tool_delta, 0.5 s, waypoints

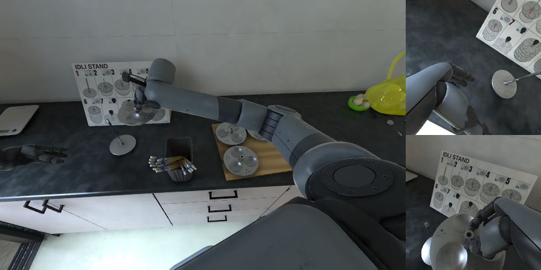R -248 430 495, -46 87 -20, -28 8 96, 2, tips 17 34 124, 25 60 124, 6 45 63, -14 43 56. L -499 504 317, 81 57 15, 52 -56 -64, 96, tips 17 13 122, 29 -106 123, 6 -107 125, -18 -107 121. Camera 653, 0 77 64, 100 0 0

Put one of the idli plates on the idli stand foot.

R604518569501500503498t505518494i498482493m500500500r500500500 L500500500
